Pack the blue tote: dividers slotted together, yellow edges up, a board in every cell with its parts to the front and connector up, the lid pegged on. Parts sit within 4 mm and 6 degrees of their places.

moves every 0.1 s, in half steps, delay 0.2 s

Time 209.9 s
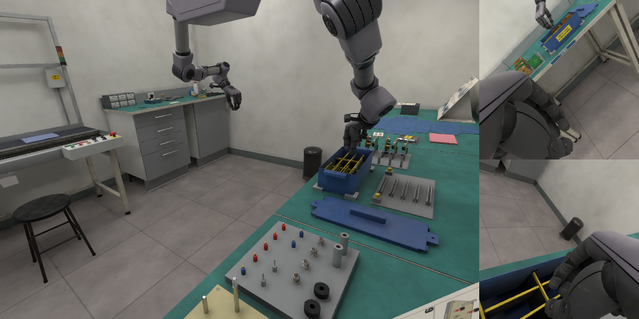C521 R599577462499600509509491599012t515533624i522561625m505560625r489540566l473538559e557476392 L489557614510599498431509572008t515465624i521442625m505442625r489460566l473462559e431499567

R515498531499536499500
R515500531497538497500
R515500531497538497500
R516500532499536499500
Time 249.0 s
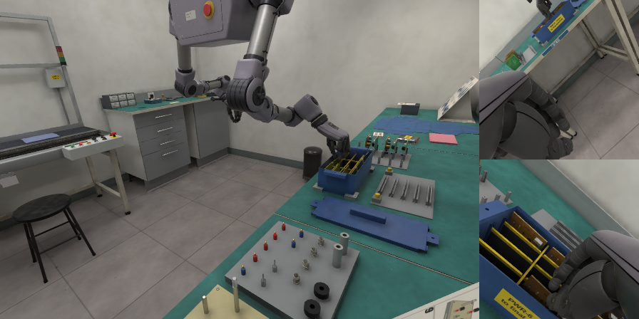C521 R589583463507600495585491448002t516540624i521558625m505555625r488541560l473539554e504519427 L488576614510599497431509572008t515465624i521442625m505442625r489460566l473462559e431518567

R530476526r500499504l500499503
R551486546501502501500r500500502
R568494559t500499500i500501500m500501500l500500501
R574494565
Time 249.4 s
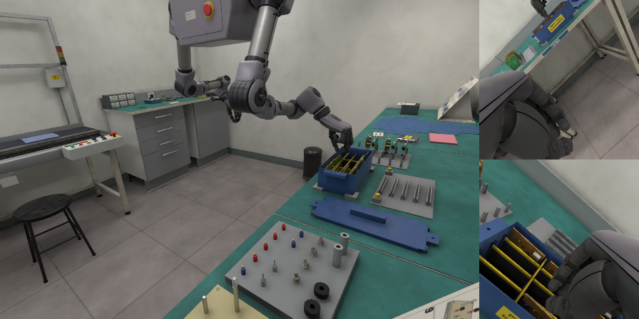C521 R593577467507600495585492448006t515536625i521558626m505558625r489540565l473538559e505520429 L488576614510599497431509572008t515465624i521442625m505442625r489460566l473462559e431518567

R572496561499502501500t500499500
R572498561
R573500562t500499500i500501500m500501500
R571500559500502500500
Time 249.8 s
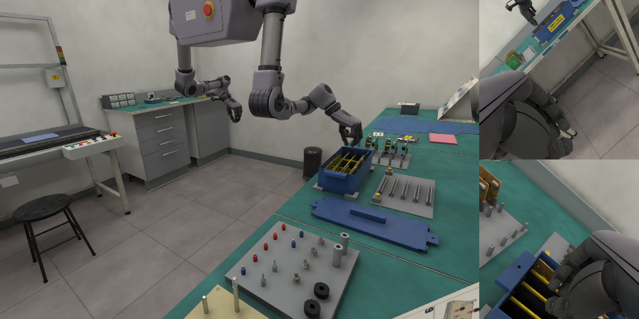C521 R607576480506600495584493446008t515535625i521559626m505559625r489540566l473538560e520527440 L488576614510599498431509572008t515465624i521442625m505442625r489460566l473462559e431518567

R571500559503502500500
R571500562
R573500562t500499500i500501500
R573500562500502500500
